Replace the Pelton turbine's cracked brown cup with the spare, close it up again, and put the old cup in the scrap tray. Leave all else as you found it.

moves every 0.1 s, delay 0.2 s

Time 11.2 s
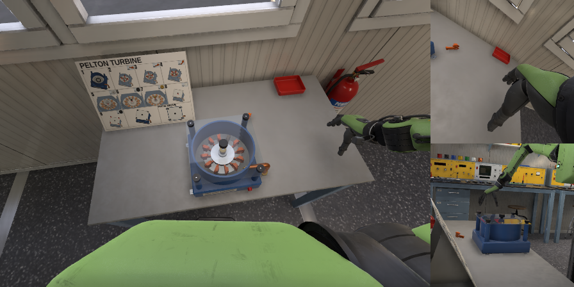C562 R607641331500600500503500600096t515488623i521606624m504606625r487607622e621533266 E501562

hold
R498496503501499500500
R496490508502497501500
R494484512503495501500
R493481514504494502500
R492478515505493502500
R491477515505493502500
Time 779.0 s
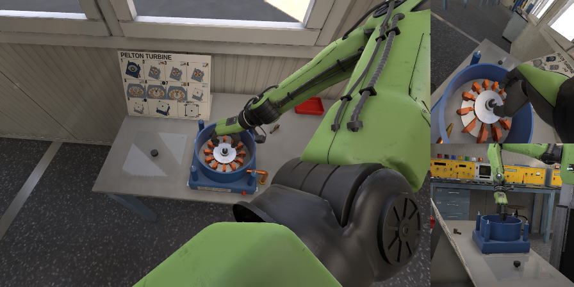C557 R509641340500600500403500524044t515517624i523576625m506576625r490540566e579534330 E463557

hold
hold
hold
hold
hold
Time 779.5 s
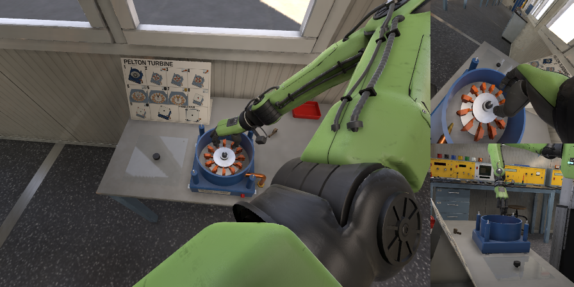C557 R509642339500600500403500524044t515517624i523576625m506576625r490540566e579536330 E463557

R501500501499500500500
R502501502498499501500
R503501504497498502500
R505501506495498503500
R507501509493497503500
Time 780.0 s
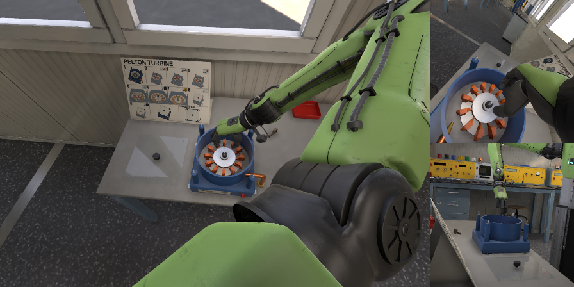C557 R510642340499600497403499522044t515517624i523576625m506576625r490540566e580537330 E463557

R510500510492496504500
R513498511492496504500
R516497511492496504500
R519496511491496504500
R521495510491496505500
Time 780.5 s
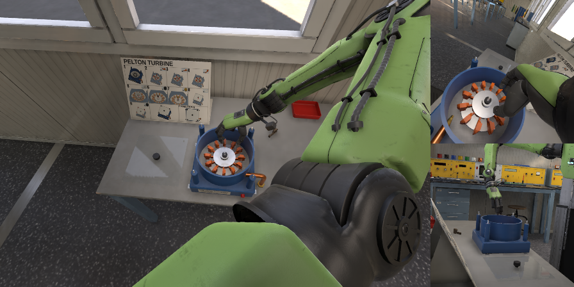C557 R516642345492598483401495516044t515517624i523576625m506576625r490540566e581538329 E463557

R524495509492496505500
R528496508492496504500
R533497507493497504500
R536498506494497504500
R537502503496498503500
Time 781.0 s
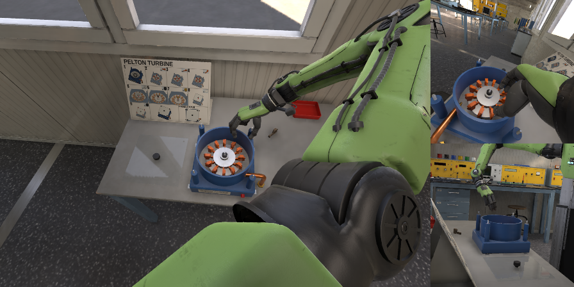C557 R530639349485594468401488511044t515517624i523576625m506576625r490540566e584541327 E463557

R536506501498499502500
R534511498500501501500
R532516497502502499500
R530521495504503498500
R528524493506504497500
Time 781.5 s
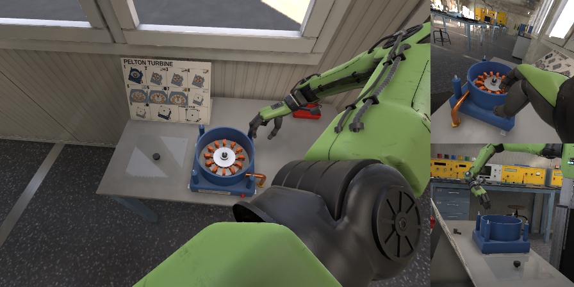C557 R548643349482593467402485511044t515517624i523576625m506576625r490540566e589547323 E463557

R527526492506504496500
R526526492507505495500
R524526491507505495500
R523527489507505494500
R522527488507506494500
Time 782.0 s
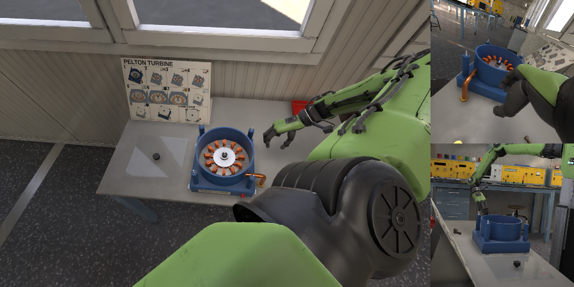C557 R562657345486597479402490518044t515517624i523576625m506576625r490540566e596554315 E463557

R521527487507507494500
R521526485507507493500
R521524484507507493500
R519522484506507494500
R516520484505508495500
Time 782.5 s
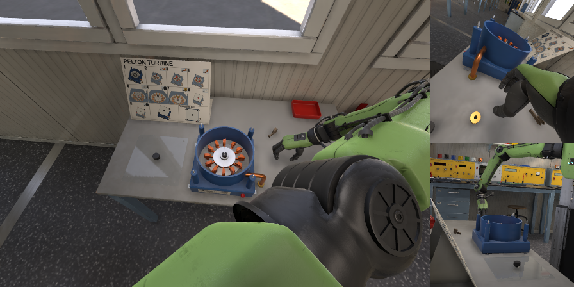C557 R574671338496600492404499529044t515517624i523576625m506576625r490540566e603560305 E463557

R512518485504508497500
R509515487503507498500
R505510491502505500500
R502506494501504501500
R501504497
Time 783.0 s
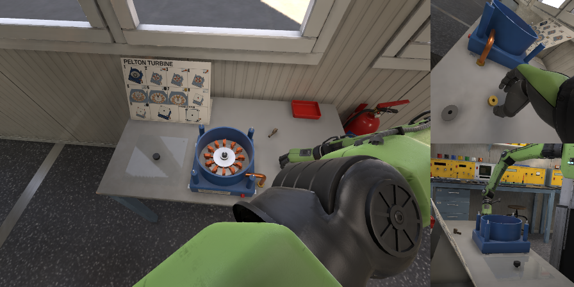C557 R580680331501600499409501541044t515517624i523576625m506576625r490540566e607566293 E463557

hold
hold
hold
R499499499
R498500498
hold
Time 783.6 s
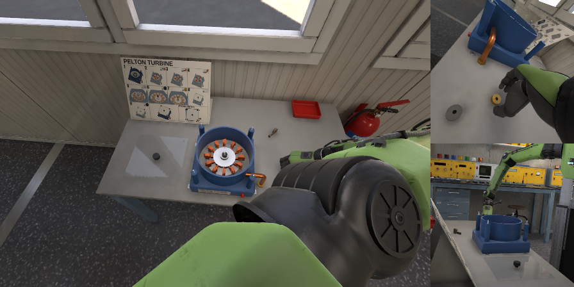C557 R581680331500600500410500543044t515517624i523576625m506576625r490540566e607567292 E463557

hold
hold
R500502500
R500507500e500507500
R500512500e500512500
R500514500e500513500
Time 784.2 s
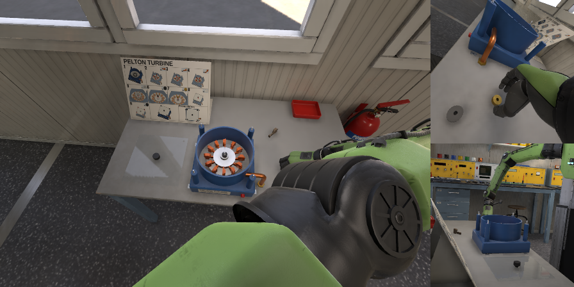C557 R580680330500600500410500543044t515517624i523576625m506576625r490540566e608568292 E463557

hold
hold
hold
hold
hold
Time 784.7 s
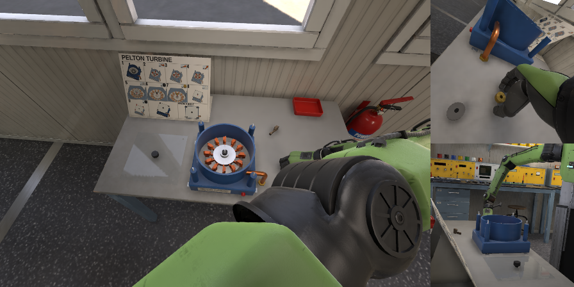C557 R580680330500600500410500543044t515517624i523576625m506576625r490540566e607567291 E463557

R500501500t500503500i501498500m500498500
Rt500505500i501496500m500496500
Rm500496500
Rt500504500i500496500m500496500
Rt500504500i500496500m500496500
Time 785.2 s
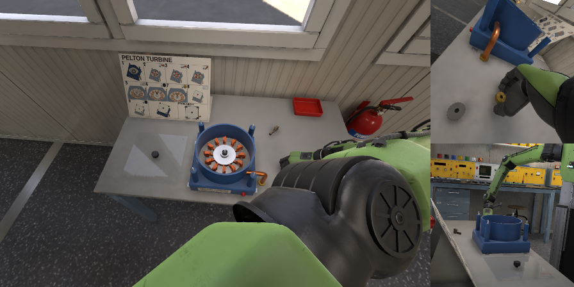C557 R580681330500600500410500543037t515521624i524573625m506573625r490540566e608567291 E463557

Rt500504500i500496500m500496500
Rt500504500i500496500m500496500
Rt500504500i500496500m500496500
Rt500504500i500496500m500496500
Rt500505500i500496500m500496500
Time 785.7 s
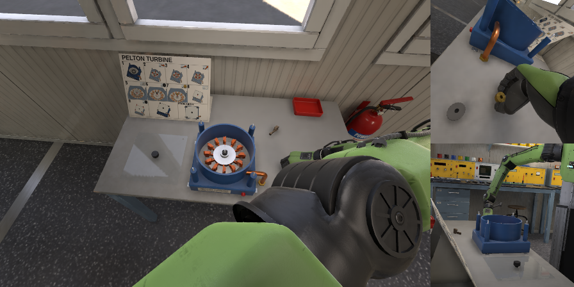C557 R580681330500600500410500543026t515526624i524567625m506567625r490540566e608567291 E463557

Rt500505500i500496500m500496500
Rt500499500i500496500m500498500
Rt500504499i499499500
Rt501513496i499496499m500496498r500500498
Rt502521493i498493497m500492496r500500497
Rt502522493i498491497m500491496
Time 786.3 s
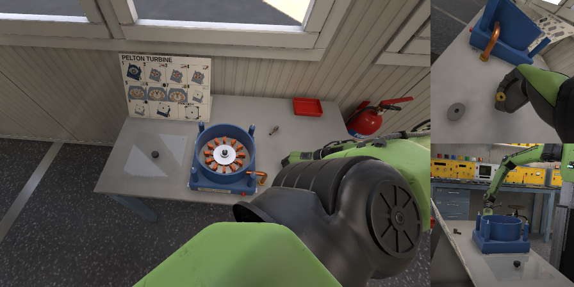C557 R580681330500600500410500543020t515528625i524563625m506563625r490540566e608567291 E463557

Ri498490497m500490496r500500497
Rr500500497
hold
Ri499489496r500500497
hold
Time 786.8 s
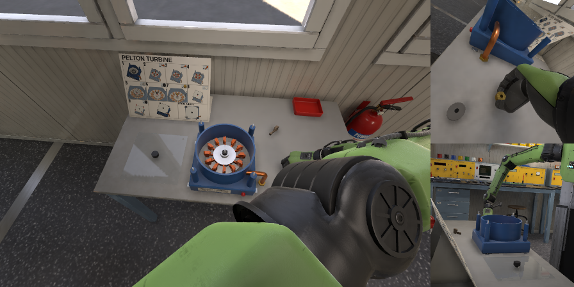C557 R580681330500600500410500543017t515531624i524564625m506563625r490541561e608567291 E463557

hold
R500496500i498490497r500501498e500496501
R500490500e500490501
R500485500e500485501
R499486499r500501499e500486500
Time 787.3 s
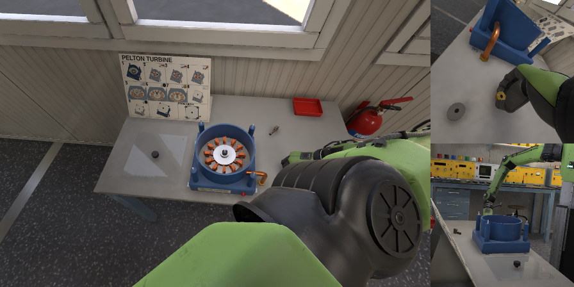C557 R580680330500600500410500543017t515531624i524563625m506563625r490541558e607567292 E463557

hold
hold
hold
hold
hold
